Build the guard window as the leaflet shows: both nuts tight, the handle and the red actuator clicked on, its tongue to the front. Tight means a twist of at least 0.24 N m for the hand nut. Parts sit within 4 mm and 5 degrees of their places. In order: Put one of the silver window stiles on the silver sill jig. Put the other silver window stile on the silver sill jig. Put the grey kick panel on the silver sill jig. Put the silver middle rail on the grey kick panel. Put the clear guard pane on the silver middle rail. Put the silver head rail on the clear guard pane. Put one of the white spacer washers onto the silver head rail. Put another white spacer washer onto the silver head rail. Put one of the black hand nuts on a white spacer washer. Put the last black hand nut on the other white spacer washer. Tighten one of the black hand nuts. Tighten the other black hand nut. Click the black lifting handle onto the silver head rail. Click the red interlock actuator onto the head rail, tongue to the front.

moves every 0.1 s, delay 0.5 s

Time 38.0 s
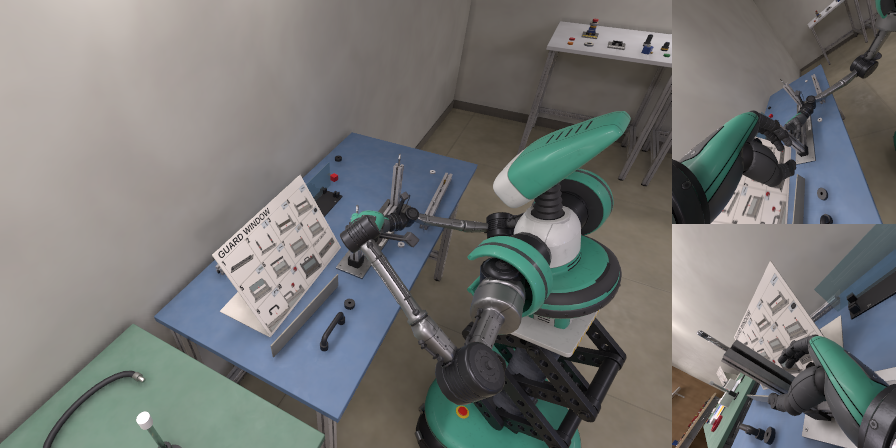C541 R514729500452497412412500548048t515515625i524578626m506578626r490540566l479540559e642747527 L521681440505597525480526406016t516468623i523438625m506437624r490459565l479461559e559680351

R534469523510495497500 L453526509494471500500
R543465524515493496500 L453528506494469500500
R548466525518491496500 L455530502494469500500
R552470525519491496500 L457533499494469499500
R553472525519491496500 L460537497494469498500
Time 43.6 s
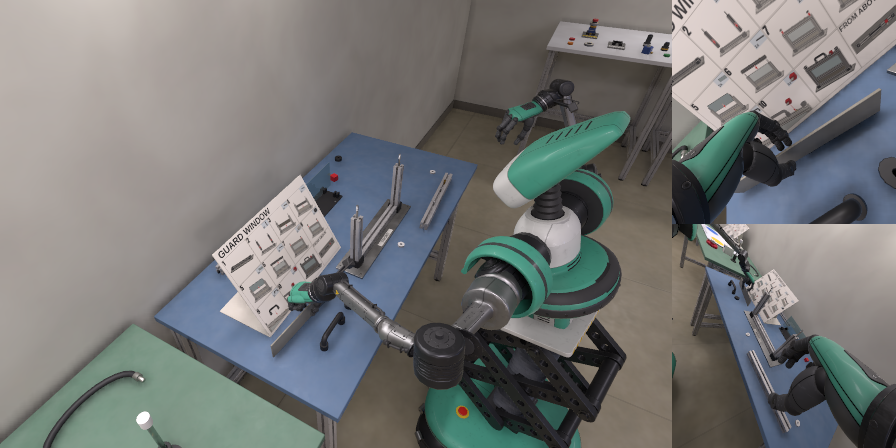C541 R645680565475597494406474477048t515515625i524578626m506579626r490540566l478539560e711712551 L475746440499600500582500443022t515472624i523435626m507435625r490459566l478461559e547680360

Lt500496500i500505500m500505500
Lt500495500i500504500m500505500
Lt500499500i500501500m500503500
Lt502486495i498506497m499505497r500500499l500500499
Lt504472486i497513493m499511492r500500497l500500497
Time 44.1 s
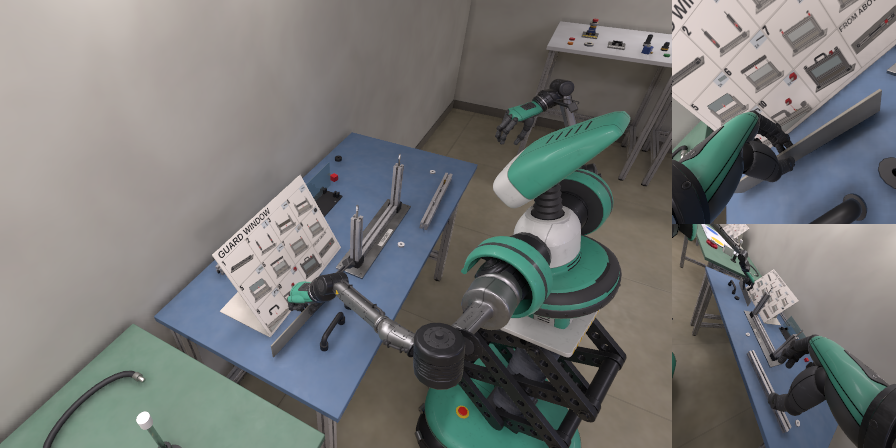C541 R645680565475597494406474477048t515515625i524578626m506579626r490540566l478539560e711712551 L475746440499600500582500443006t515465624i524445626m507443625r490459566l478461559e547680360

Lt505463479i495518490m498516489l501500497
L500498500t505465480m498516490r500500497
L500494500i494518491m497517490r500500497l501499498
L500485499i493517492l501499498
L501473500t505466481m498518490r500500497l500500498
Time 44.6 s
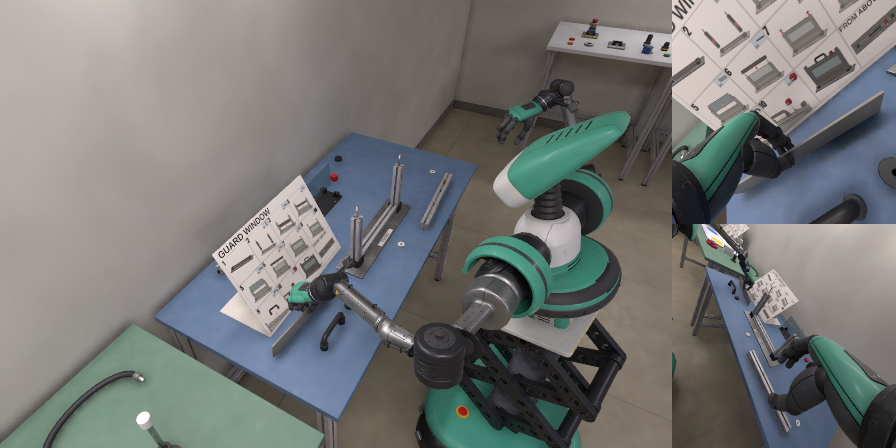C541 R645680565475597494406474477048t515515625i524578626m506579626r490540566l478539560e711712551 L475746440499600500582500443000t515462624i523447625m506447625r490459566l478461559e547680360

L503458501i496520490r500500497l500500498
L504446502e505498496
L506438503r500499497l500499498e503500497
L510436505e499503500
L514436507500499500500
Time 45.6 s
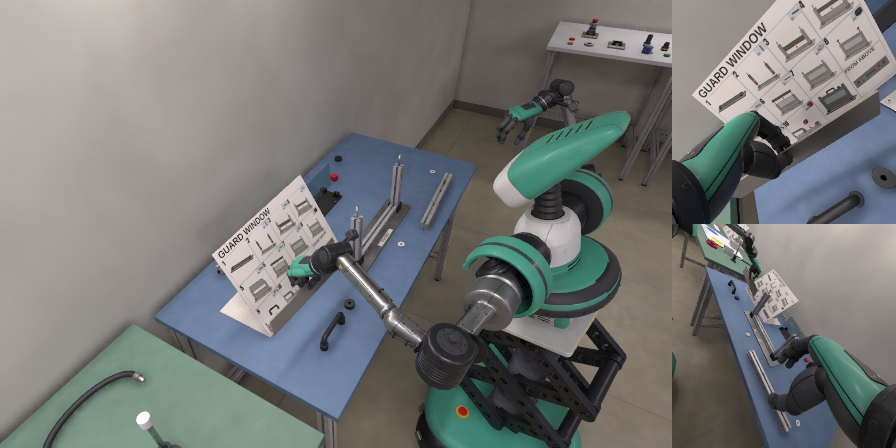C541 R645680565475597494406474477048t515515625i524578626m506579626r490540566l478539560e711712551 L478715441499600500582501443000t515459623i522447625m505447625r490459557l478459552e548679359

L536457532500498499500e463511558
L538462538e472490555
L540468543499499499500e480477548
R501499500 L539473547499499500500e487468543
L537479550500498500500e493463540
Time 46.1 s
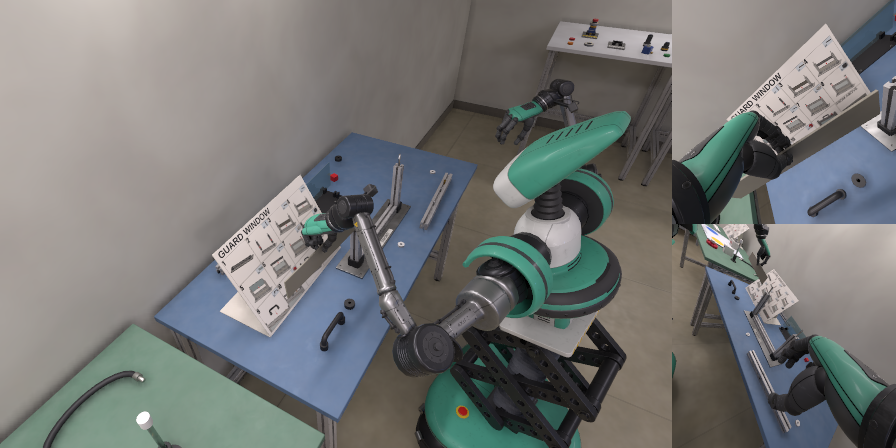C541 R645680565475597494406474477048t515515625i524578626m506579626r490540566l478539560e711712551 L491686449499600500583501444000t515460623i522447625m506447625r490458556l478458551e534689374

Re500499500 L535484553e498462537
L532489556500498499500e503461535
L530494558e508458536
L526498560e512459536
L523501561501499500500e513468540
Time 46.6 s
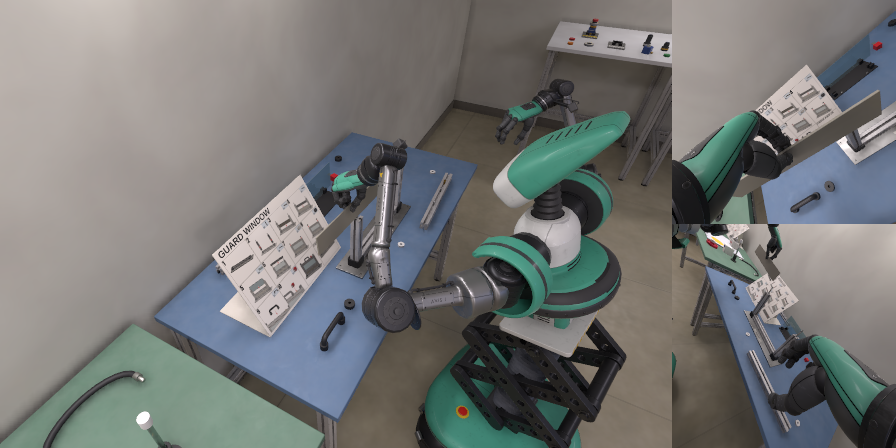C541 R645680565475597494406474476048t515515625i524578626m506579626r490540566l478539560e711711551 L510669470499600499584500446000t515460623i522447625m507447625r490457556l478458551e524678398

L519507561501498500500e512480547
L516512562501498500500e512490550
L512518558
L509527551
L505533538501500500500
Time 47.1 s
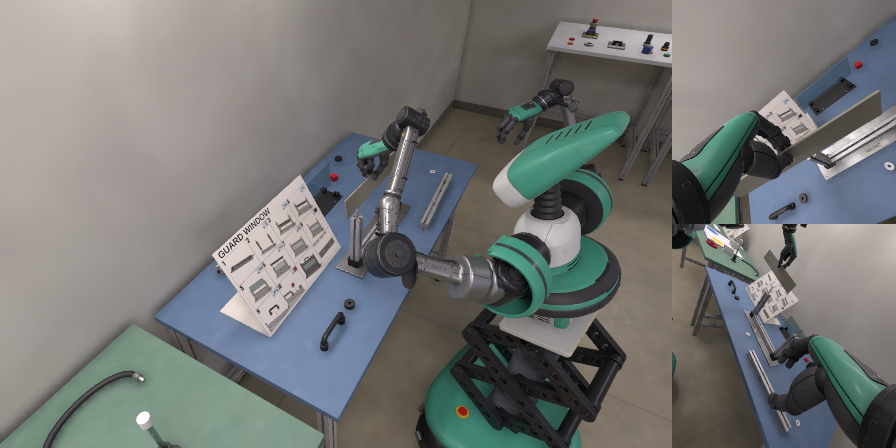C541 R645680565475597494406474477048t515515625i524578626m506579626r490540566l478539560e711711551 L525666499500600498586499448000t515460623i522447625m507447625r490457556l478458551e529658417

L502536524
L500535511
L501532503501500499500
L501524500
L501516500
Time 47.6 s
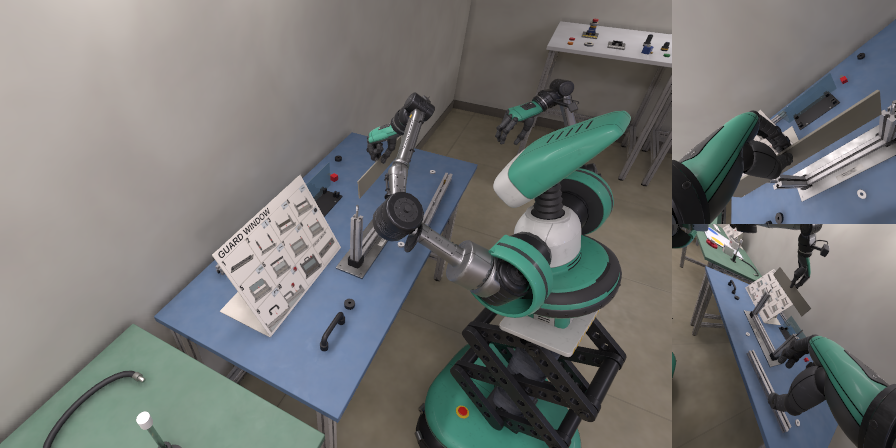C541 R645680565475597494406474477048t515515625i524578626m506579626r490540566l478539560e711712551 L532675527500600498587499451000t515460623i522447625m507447625r490457556l478458551e534657439

L500508500e499500497
Le500498498
hold
hold
hold
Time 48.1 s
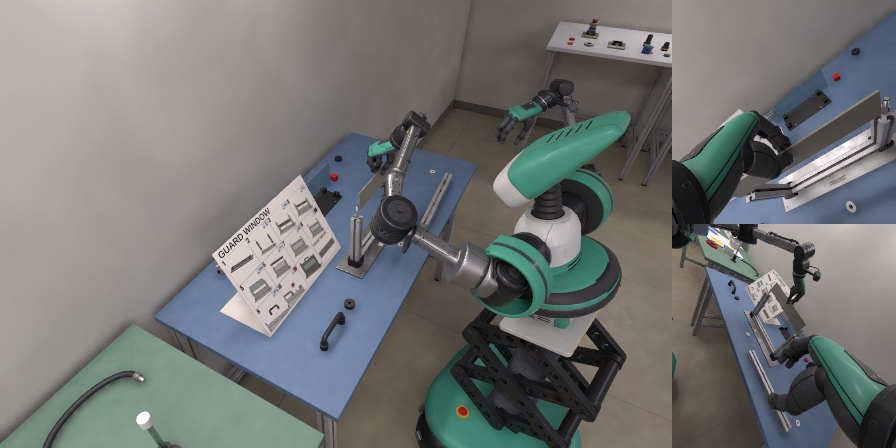C541 R645680565475597494406474477048t515515625i524578626m506579626r490540566l478539560e711712551 L533690532500600499587499451000t515460623i522447625m507447625r490457556l478458551e531664440

L501500499501500502500
L501501499503500503500
L501503499504500505500t504468483i496521489m498517489
L501503499505501505500
L502503499504501505500
L502502499504501504500i495519491
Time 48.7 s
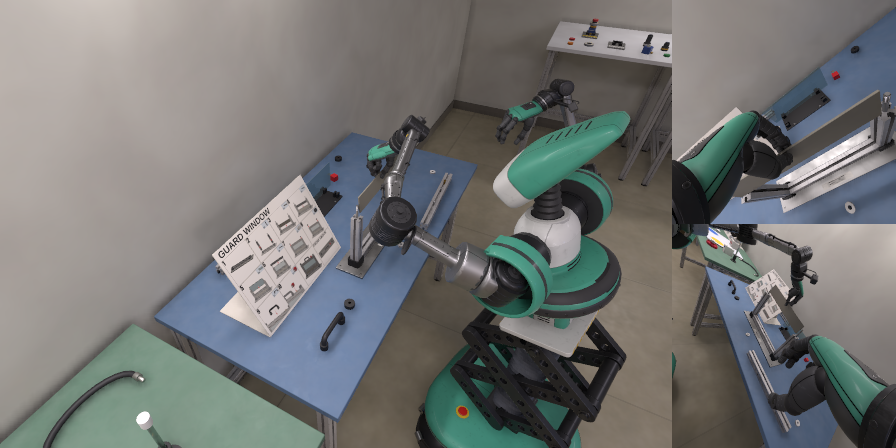C541 R645680565475597494406474477048t515515625i524578626m506579626r490540566l478539560e711712551 L533691532500600499587499451000t515460623i522447625m507447625r490457556l478458551e531663439

hold
hold
hold
L500499500500498500500
L500499500500497499500
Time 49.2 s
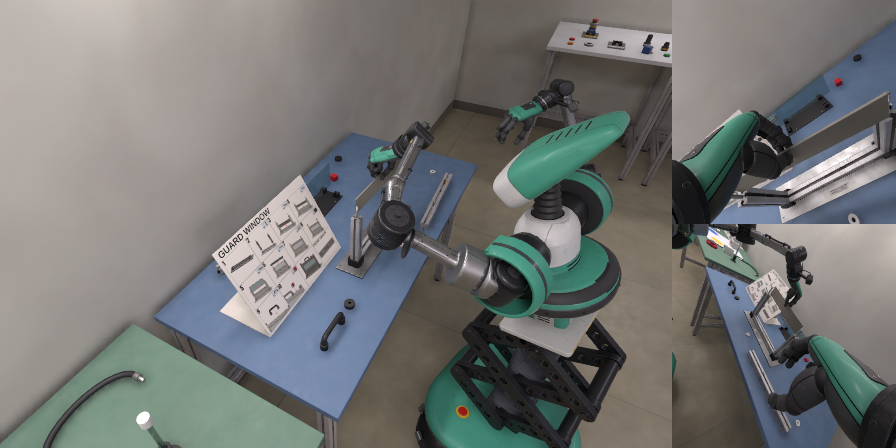C541 R645680565475597494406474477048t515515625i524578626m506579626r490540566l478539560e711712551 L533693532492600506586510451000t514460623i524448625m506447625r490457556l478458551e530664436

L500499500500497499500
L499499500501497499500
Lt505467483i495520490
L500500500500499500500
hold
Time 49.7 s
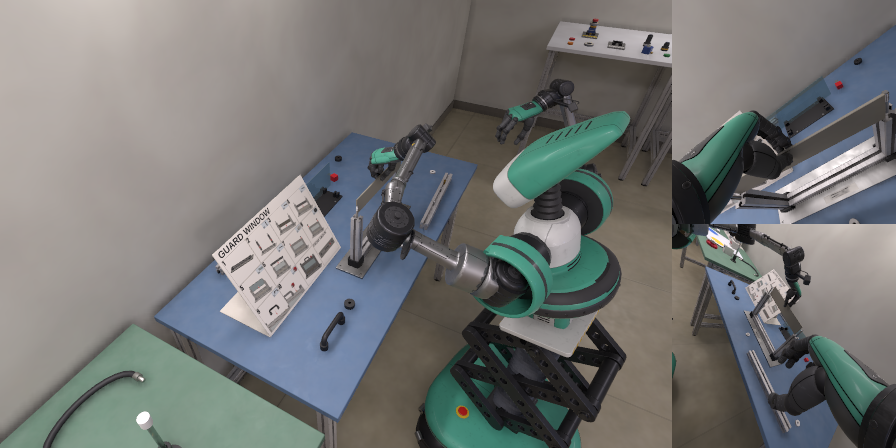C541 R645680565475597494406474477048t515515625i524578626m506579626r490540566l478539560e711712551 L533693532491599507587511452000t514460623i523448625m506447625r490457556l478458551e530664436

Li494518490
L500499499
L500499499500499500500
L500498499499497500500
L500499500499496500500
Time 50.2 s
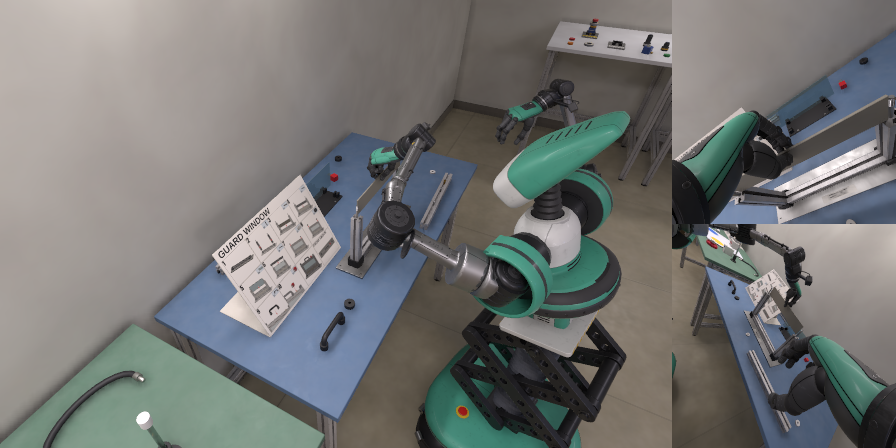C541 R645680565475597494406474477048t515515625i524578626m506579626r490540566l478539560e711712551 L533693532492599507589511455000t514461624i524449625m506447625r490457556l478458551e530664437

L501499501499495499500
L500499500499496499500
hold
hold
hold
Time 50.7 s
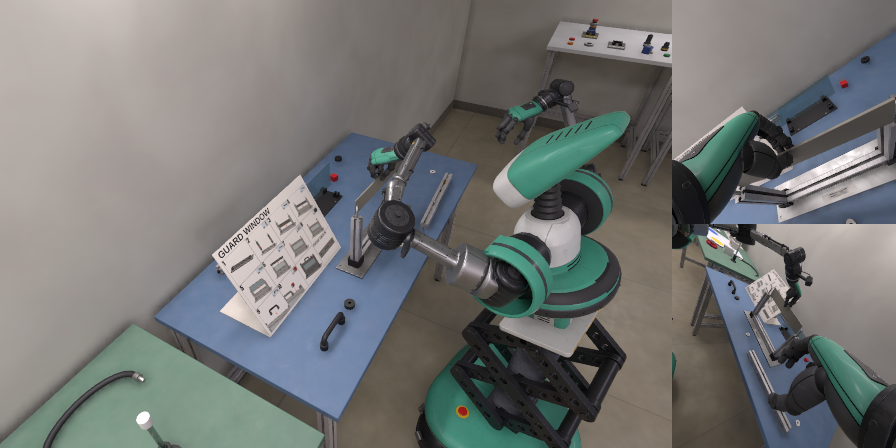C541 R645680565475597494406474477048t515515625i524578626m506579626r490540566l478539560e711712551 L533693531492599506590510457000t514461624i525449625m506447625r490457556l478458551e530664438

L501500501499500500500
L501501501498499500500t506466482
L500503501498499500500
L500504500
L500505499
L500506499
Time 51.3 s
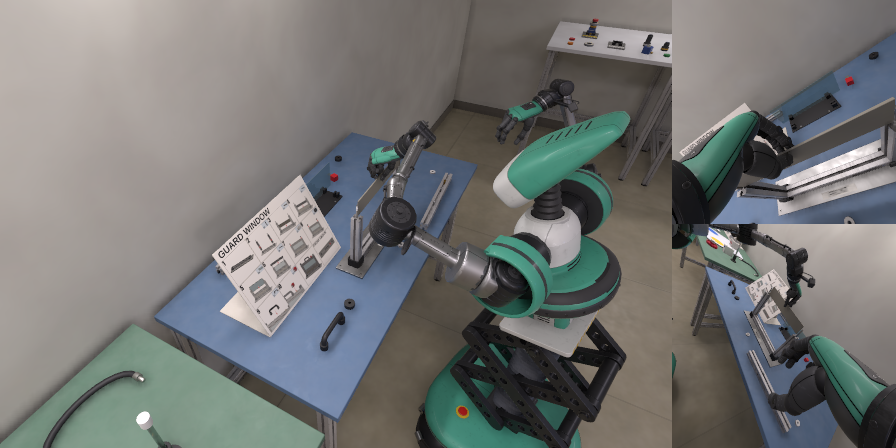C541 R645680565475597494406474477048t515515625i524578626m506579626r490540566l478539560e711712551 L533693532492600505591509461000t514461624i525449625m506447625r490457556l478458551e531664440

hold
hold
hold
L500509499
L500519499e497506498
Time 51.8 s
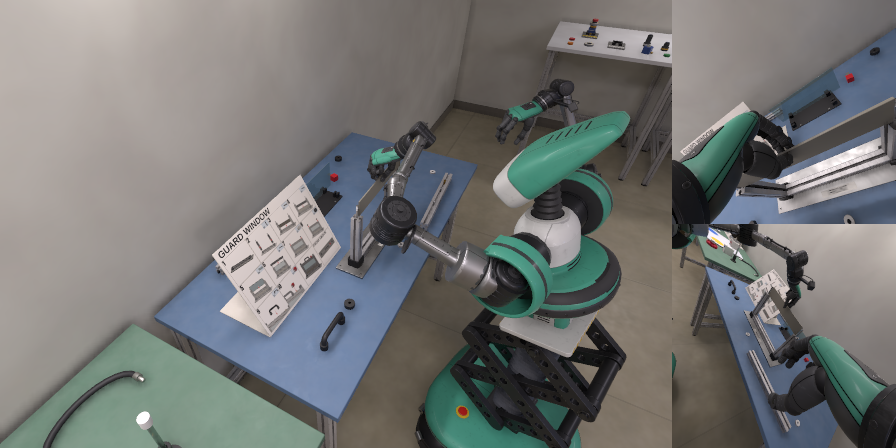C541 R645680565475597494406474477048t515515625i524578626m506579626r490540566l478539560e711712551 L533695532492600503592508461000t514461624i525449625m506447625r490457556l478458551e531665441

L500530500e496508497
L500535500
L501539500
L501539499
L500539500
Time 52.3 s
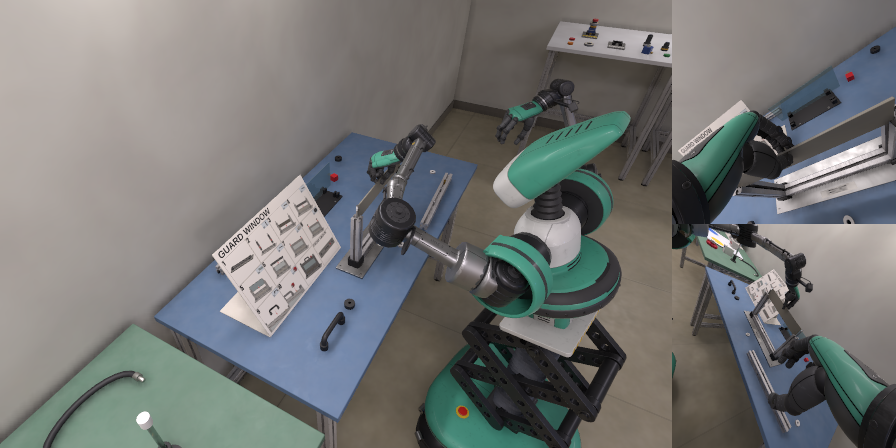C541 R645680565475597494406474477048t515515625i524578626m506579626r490540566l478539560e711712551 L533700532492600502592508461000t514461624i525449625m506447625r490457556l478458551e530666440

L500539499
L500539499t507466482i494519490e498514502
L500537500e498513501
L501532500e499512502
L501524500e499510501
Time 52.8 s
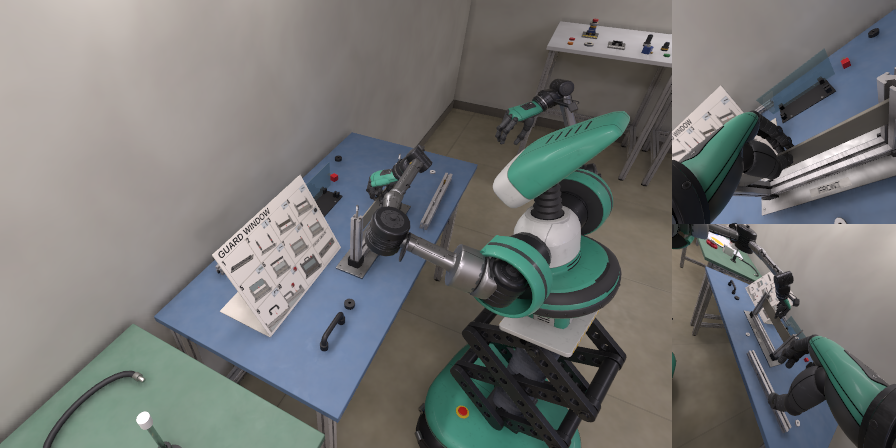C541 R645680565475597494406474477048t515515625i524578626m506579626r490540566l478539560e711712551 L533719532492600503592508461000t514461624i525449625m506447625r490457556l478458551e528674440

L500516499
L500510499
hold
hold
L500500500
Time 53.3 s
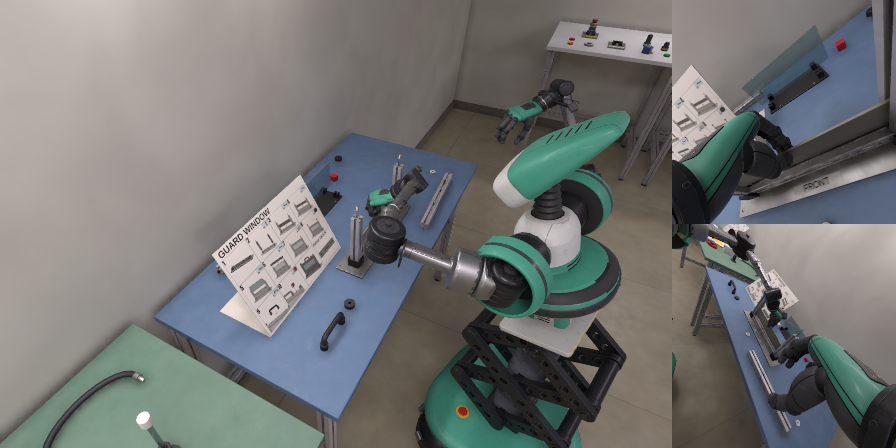C541 R645680565475597494406474477048t515515625i524578626m506579626r490540566l478539560e711711551 L533736532492600503592508461000t514461624i523449625m506447625r490457556l478458551e527680441

hold
hold
Lt504482493i498510496m499509496
Lt501500500i500501500m500501500
Lt500501500i500499500m500499500
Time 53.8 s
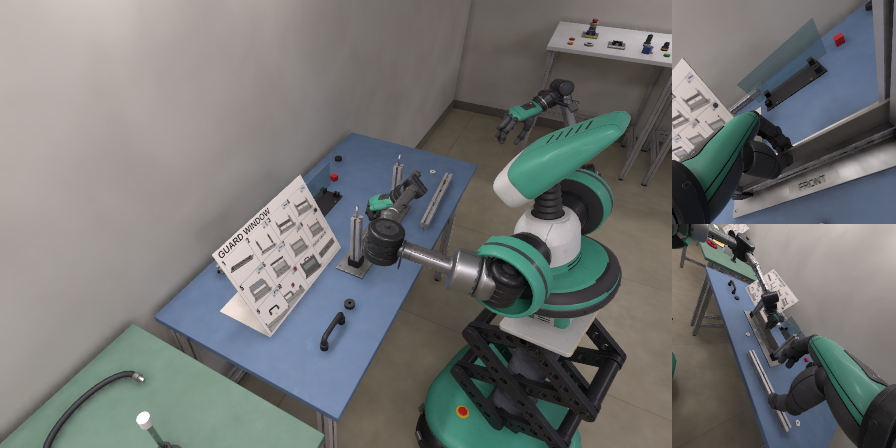C541 R645680565475597494406474477048t515515625i524578626m506579626r490540566l478539560e711712551 L532739532492600503592509461000t514461624i523449625m506447625r490457556l478458551e527682441

Lt500501500i500499500m500499500
Lt500501499i500498499m500498499
Lt500502500i500497500m500497500
Lt501507500i500491500m500492500r500500503l501502502
Lm500494500r500501504l500501503
Lt501504500i501494500r500502507l501502505
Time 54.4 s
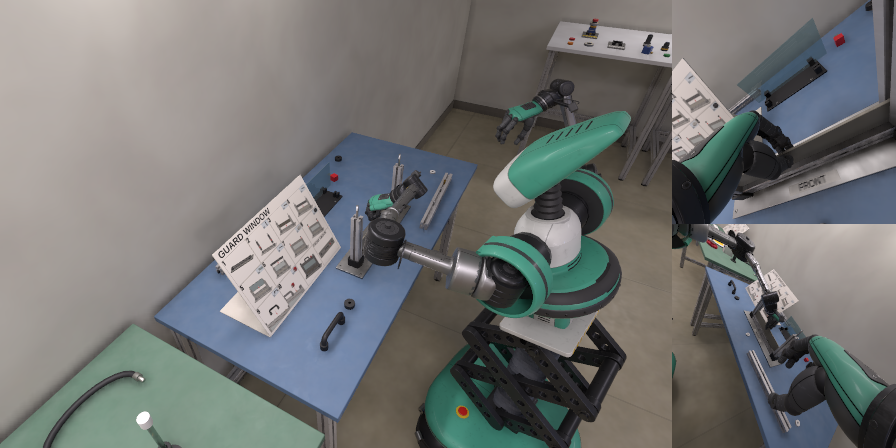C541 R645680565475597494406474477048t515515625i524578626m506579626r490540566l478539560e711712551 L532739532492600503592508461002t514463624i523447625m506445625r490457556l478458551e527682441

Li501498500l500500504
L500497500t500499500r500500503l500500502
L501492500r500500502l500500502
L501482499r500500502
L500469498500501500500
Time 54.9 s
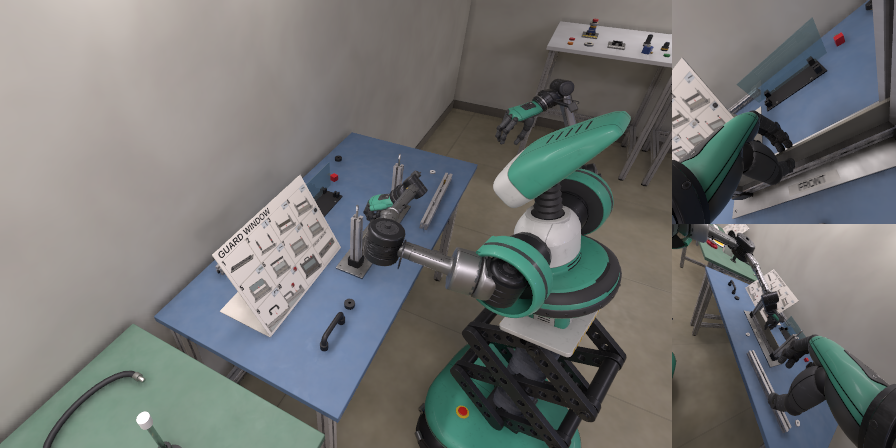C541 R645680565475597494406474477048t515515625i524578626m506579626r490540566l478539560e711712551 L532739532492600503592508461016t515469624i523438625m506438625r490459560l478460554e527682441

L499456496500502500500r500500502l501500501e500481492
L499446493500503500500e500476488
L499442487500505500500e499477482
L498442480500508501500l500501501e497479473
L497446472501512501500e495483462
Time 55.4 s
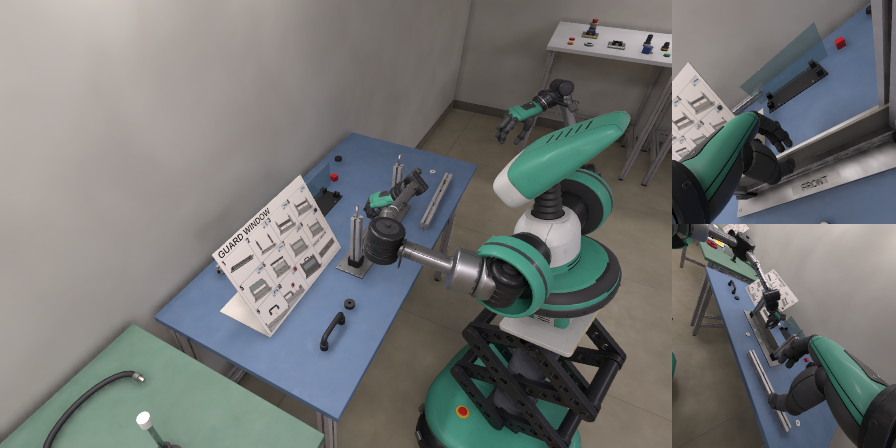C541 R645680565475597494406474477048t515515625i524578626m506579626r490540566l478539560e711712551 L533732532492600503592508461016t515469624i524438625m506438625r490459565l478460558e527679440

L496451464501516501500e495489452
L494456456501519502500
L494464450501521502500
L493470446502523502500
L493475443502524502500
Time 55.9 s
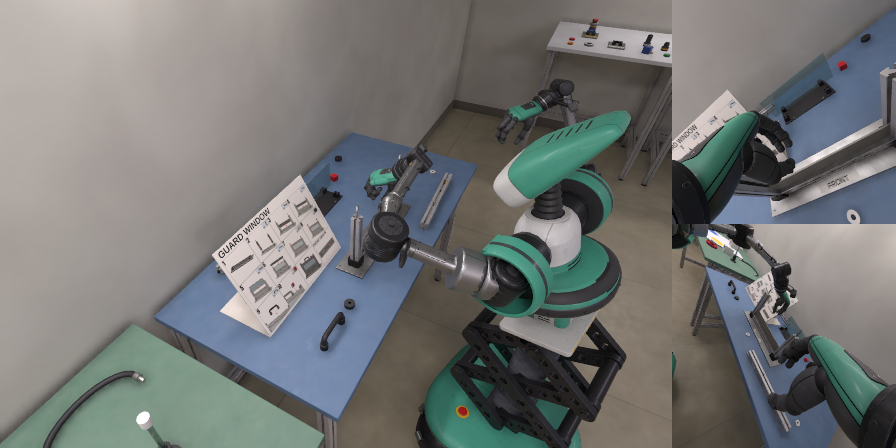C541 R645680565475597494406474477048t515515625i524578626m506579626r490540566l478539560e711712551 L532705524491600504586510451016t515469624i524438625m506438625r490459566l478461559e526669429

L493480440502525502500
L493485439502526501500
L492489438503527501500
L492491437503527500500
L491493437503527500500
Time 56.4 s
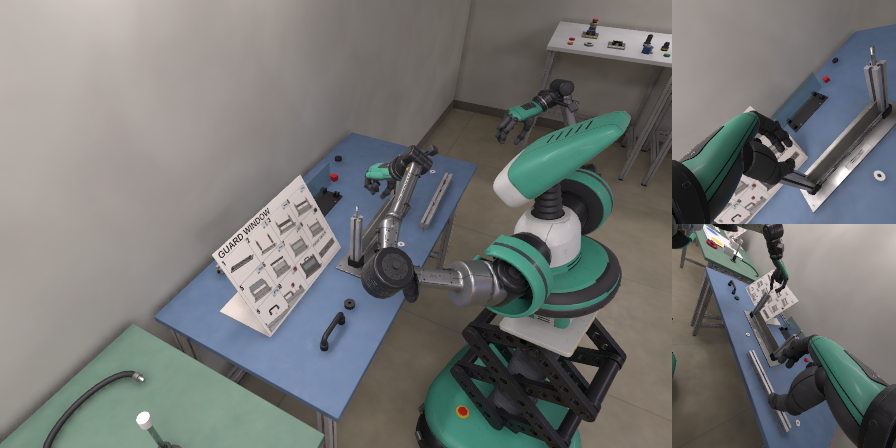C541 R645680565475597494406474477048t515515625i524578626m506579626r490540566l478539560e711712551 L529687499490599511562515423016t515469624i524438625m506438625r490459566l478461560e526672397

L491495437503527500500
L491497439503527499500e529519470
L492498440503526499500e522517481
L492499449502522499500
L494500464501516499500
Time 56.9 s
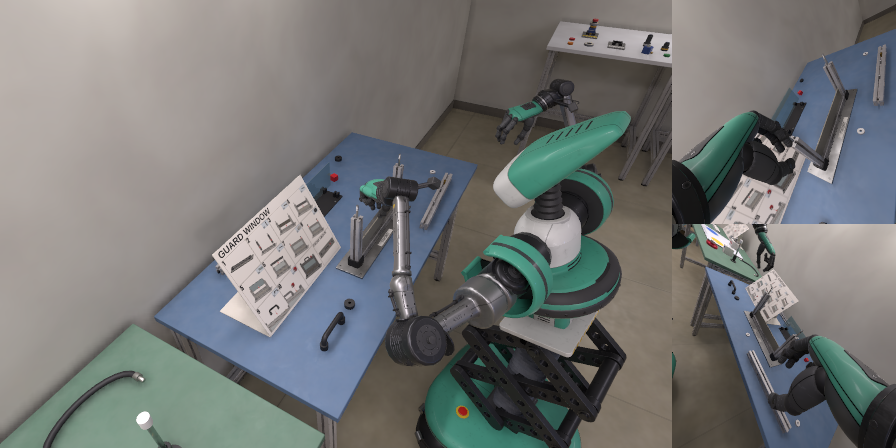C541 R645680565475597494406474477048t515515625i524578626m506579626r490540566l478539560e711712551 L525681468494598520521521404016t515469624i524438625m506438625r490459566l478461560e541685365

L497500480500510499500
L499500492
L499500498
hold
hold
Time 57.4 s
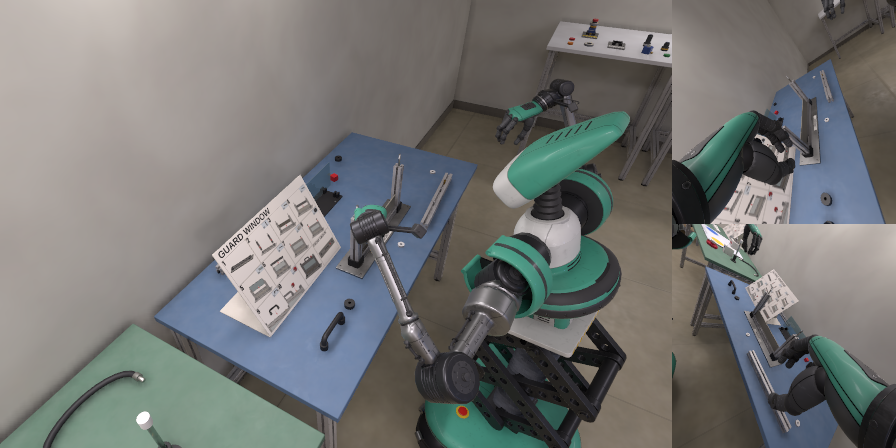C541 R645680565475597494406474476048t515515625i524578626m506579626r490540566l478539560e711712551 L522680442503597526482526405016t515469624i524438625m506438625r490459566l478461560e552692355

hold
hold
B501501503
B504505510
B508510522
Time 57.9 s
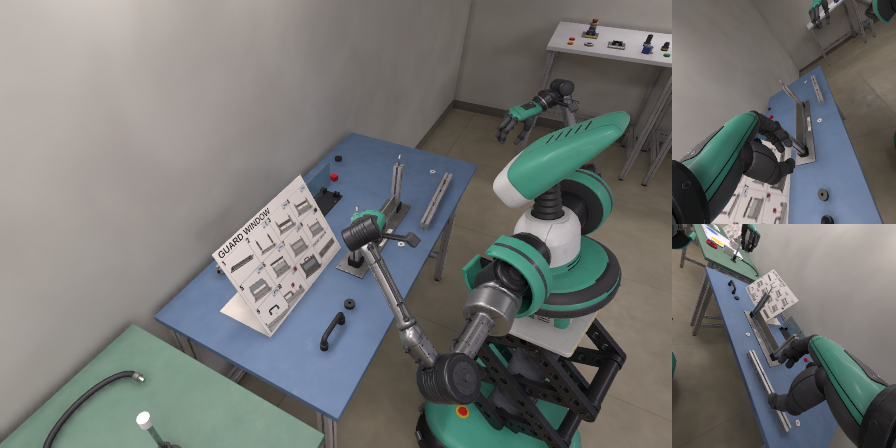C541 R645680565475597494406474476048t515515625i524578626m506579626r490540566l478539560e711712551 L522680439505597525479526406016t515469624i524438625m506438625r490459566l478461560e552692355

B513515535
B518520547
B522525556
B525529565
B528532573
B530535579
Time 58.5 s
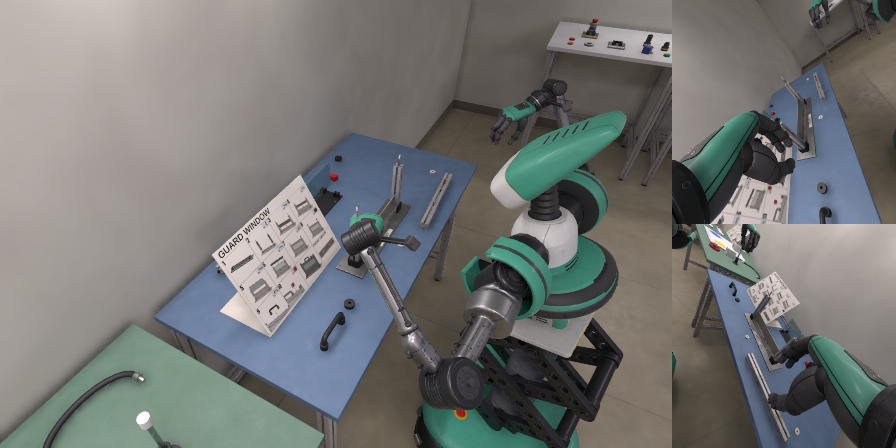C541 R634680564475597493408474471048t515515625i524578626m506579626r490540566l478539560e700712554 L518680432503597525484526405016t515469624i524438625m506438625r490459566l478461560e552692349

B531537583
B531538585
B531537584
B530536582
B529534578
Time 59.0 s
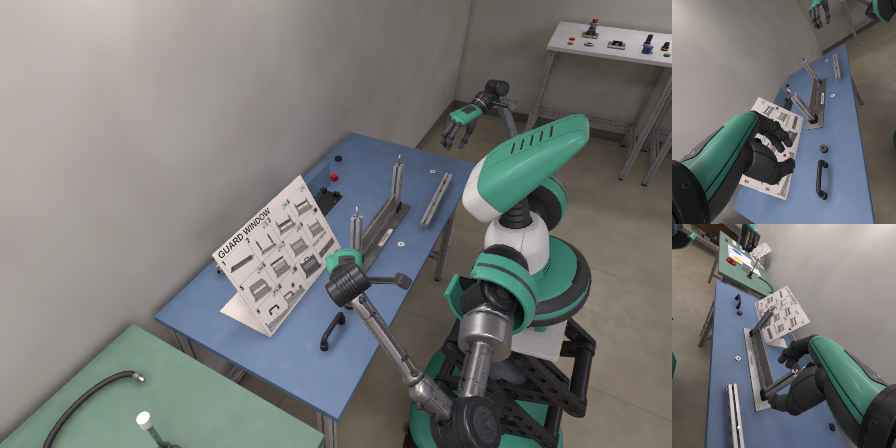C541 R585680555477597487417474451048t515515625i524578626m506579626r490540566l478539560e653712560 L503680399497597526507526404016t515469624i524438625m506438625r490459566l478461560e556692326

B527532572
B525528563
B521524554
L502499501 B517519544
B512514532
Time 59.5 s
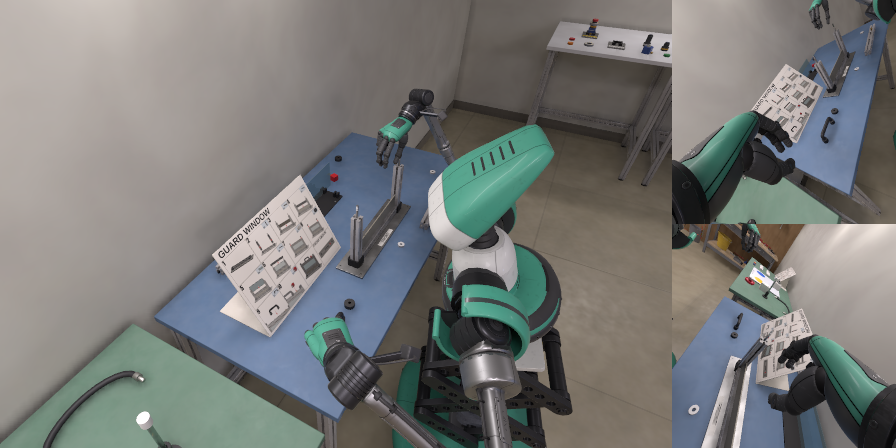C541 R531680527482597481434474429048t515515625i524578626m506579626r490540566l478539560e594711552 L497680355490597524534526410016t515469624i524438625m506438625r490459566l478461560e569692300

B508508520
hold
hold
hold
hold
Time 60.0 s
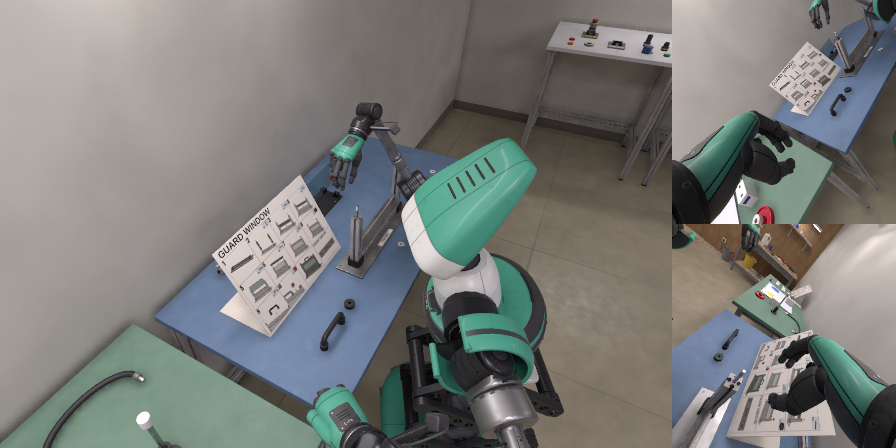C541 R502680502486597479448475418048t515515625i524578626m506579626r490540566l478539560e560711539 L499680326486597522549526417016t515469624i524438625m506438625r490459566l478461560e580692286

hold
hold
hold
R499492501500501500500t500502500i500499500m500498500
R495483503500503499500
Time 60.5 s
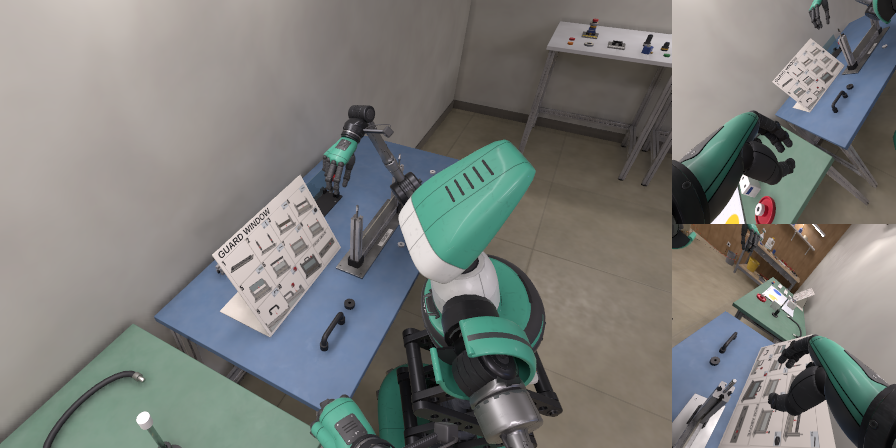C541 R500680501486597478449474418048t515515625i524578626m506579626r490540566l478539560e557712537 L500680325486597521551526418016t515469624i524438625m506438625r490459566l478461560e581692285

R485473507500507498500
R475468513501512497500
R463474521501519496500
R455485526500525495500
R450500530499528494500
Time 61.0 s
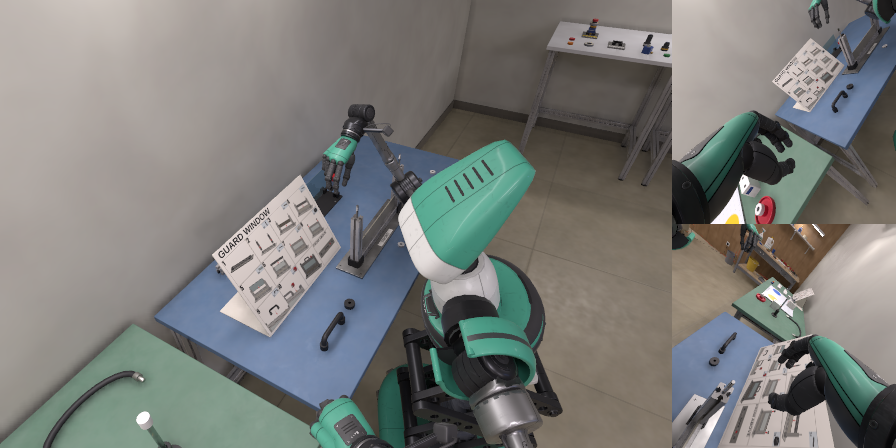C541 R499677501486597478448474419046t515516625i524577626m506577626r490540566l478539560e558708539 L500680325486597521551526418016t515469624i524438625m506438625r490459566l478461560e581692285

R449509533499529494500
R450518534499529494500
R453523534499529495500
R456528534498530495500
R458532533497529495500
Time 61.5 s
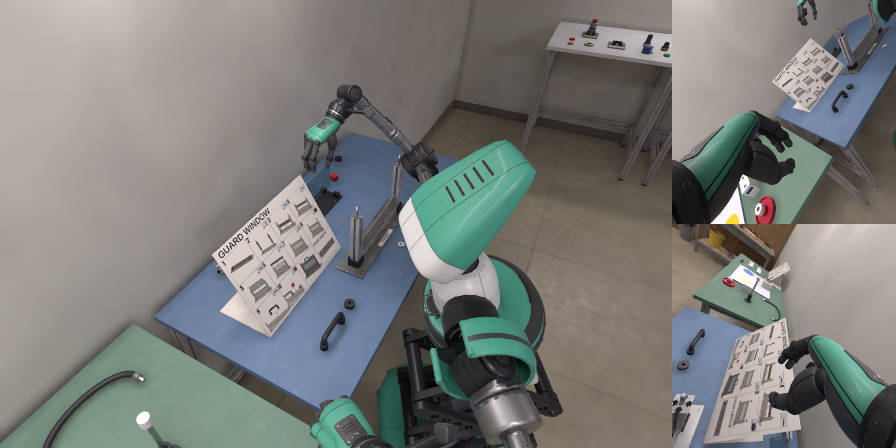C541 R481667511489598483422480440045t515517625i524577626m506577626r490540566l478539560e566680541 L500680325486597521551526418016t515469624i524438625m506438625r490459566l478461560e581692285

R460537532496528496500
R463540531496527496500
R467544529496526497500
R471548527496524497500
R475552523496522498500
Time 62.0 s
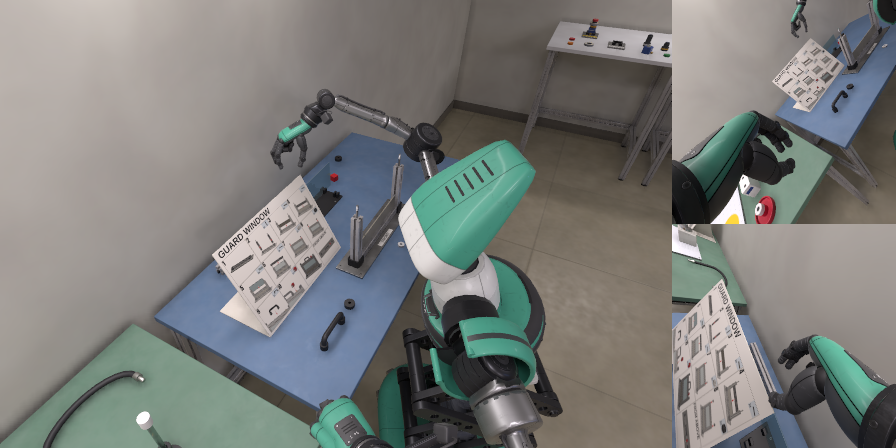C541 R458679528492598484402489486045t515517625i524577626m506577626r490540566l478539560e563665537 L500680325486597521551526418016t515469624i524438625m506438625r490459566l478461560e581692286

R478555521497519499500
R482558517498516499500
R487560513498513499500
R491559509498509500500
R494556506499506501500
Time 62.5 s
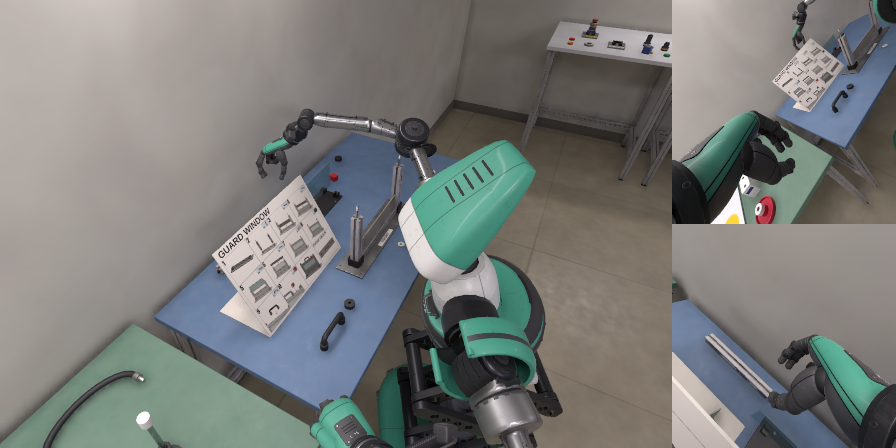C541 R441701542491597479404497528045t515517625i524577626m506577626r490540566l478539560e553661534 L500680325486597521551526418016t515469624i524438625m506438625r490459566l478461560e581692285

R497544504499504501500
R499529501
R500514500500501500500
hold
hold
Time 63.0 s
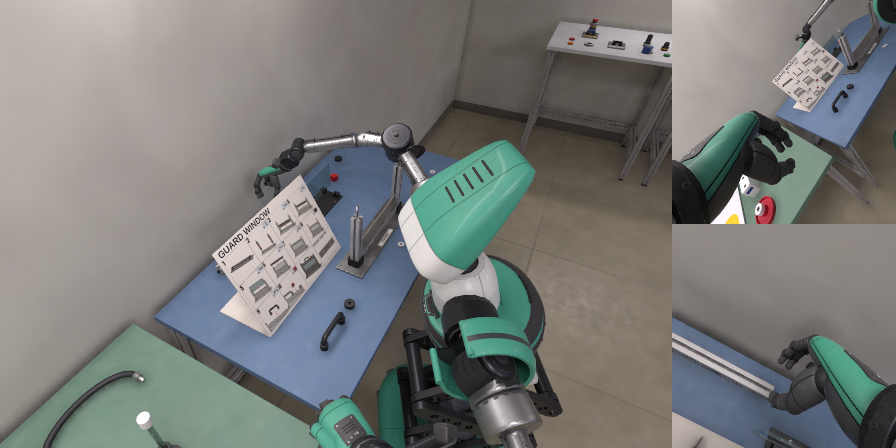C541 R434729548488597478411499547045t515517625i524577626m506577626r490540566l478539560e544666533 L500680325486597521551526418016t515469624i524438625m506438625r490459566l478461560e581692286

hold
hold
hold
R500500500
hold
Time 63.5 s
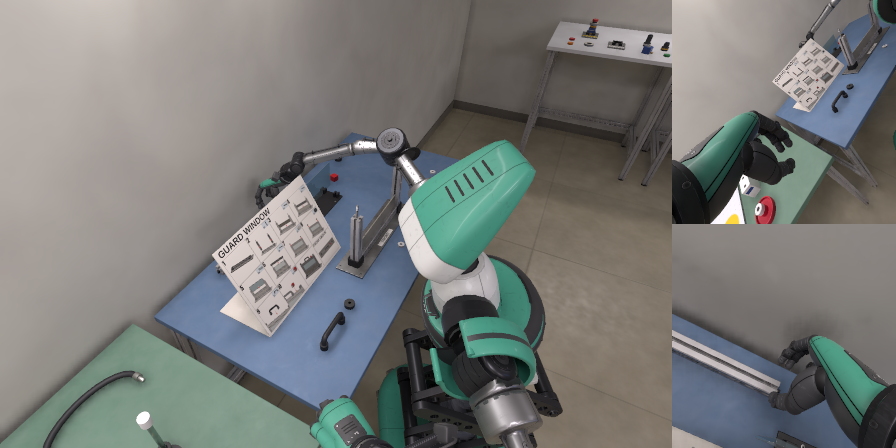C541 R434737548487597478412500548045t515517625i524577626m506577626r490540566l478539560e542668533 L500680325486597522551526418016t515469624i524438625m506438625r490459566l478461560e581692286

hold
R500505500
R500511500
R500520499
R500524499
R500525500
R500521500
R500514500
R500508500
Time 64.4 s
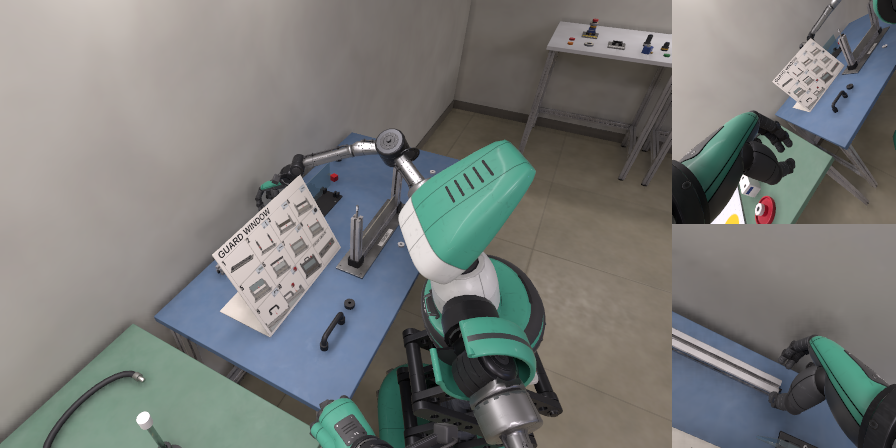C541 R434741548487597478412500548045t515517625i524577626m506577626r490540566l478539560e541669533 L500680325486597522551526418016t515469624i524438625m506438625r490459566l478461560e581692286

R500503500
hold
hold
Rt500503500i500496500m500497500
Rt500505500i500494500m500494500
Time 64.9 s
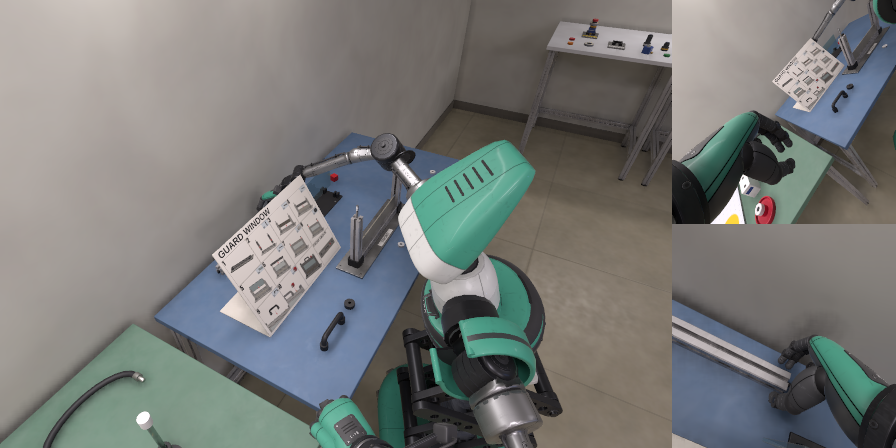C541 R433751548487597478412500548045t515517625i524577626m506577626r490540566l478539560e538672532 L500680325486597521551526418016t515469624i524438625m506438625r490459566l478461560e581692286

Rt500506500i500494500
Rt500506500i500494500m500494500
Rt500505500i500494500m500494500
Rt500505500i500493500m500494500
Rt500506500i500493500m500494500
Rt500505499i499497499m500498499
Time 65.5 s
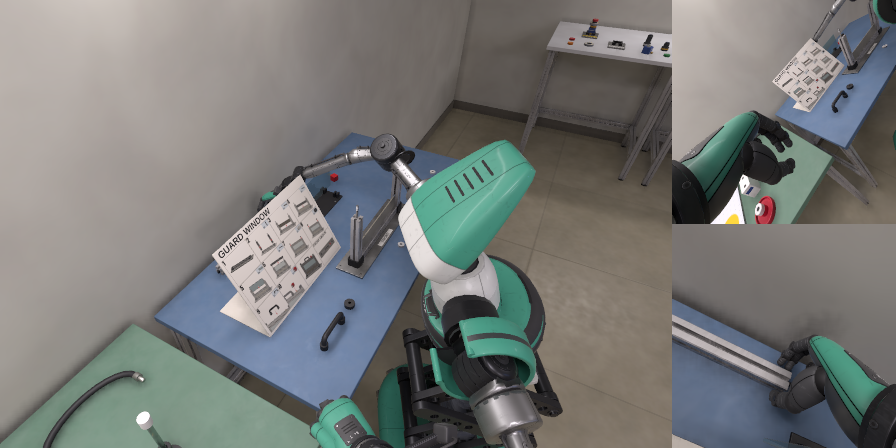C541 R434751548487597478412500548036t515521625i524572626m506572626r490540566l478539560e538672532 L500680325486597522551526418016t515469624i524438625m506438625r490459566l478461560e581692286

Rt501511497i499496498m500497498r500501498l501500498
Rt501516495i498494497m500494497r500500497
R501500501t501516495i499493498l501500497
R502499503t501516496i499491498m500492497r500500497
R504499506t501515496r500500497l501500497
R506499510499500500500r500500497
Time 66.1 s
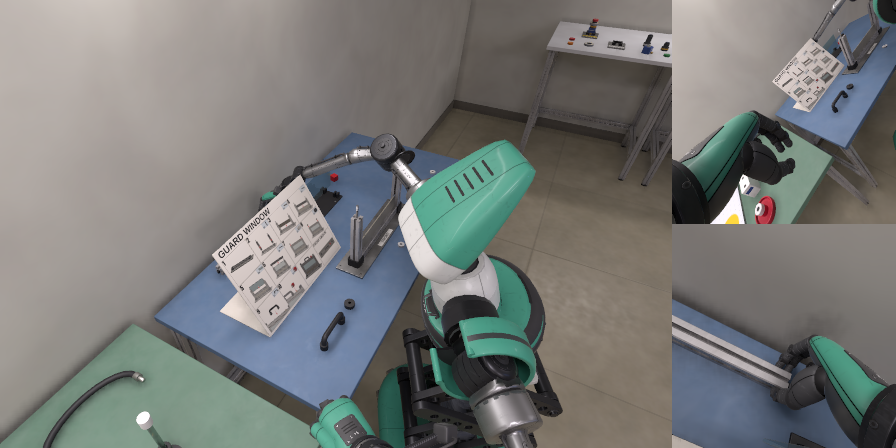C541 R433751548487597478412500548027t515524625i524566626m506566626r490540566l478539560e538672532 L500680325486597522551526418016t515469624i524438625m506438625r490459566l478461560e581692286

R508499513r500500497l500500498
R510499517r500500497l500500498
R512498521
R514498525r500501498l500501498
R516499527
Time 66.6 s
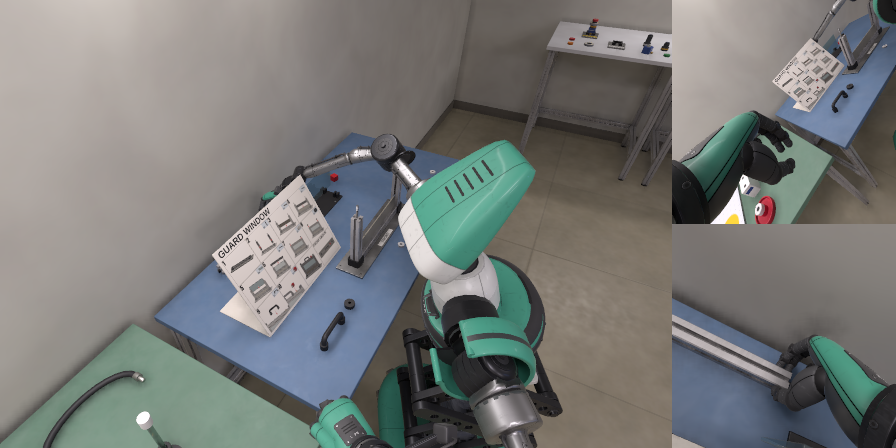C541 R434751549487597478412500548025t515526624i524566626m507566625r490540561l479539555e540673533 L500680325486597522551526418016t515469624i524438625m506438625r490459566l478461560e581692285

R517500529500500499500
R517499530r499501499l500501499
R517499530
R518499530
R517499530t502515496r500501499l500501499
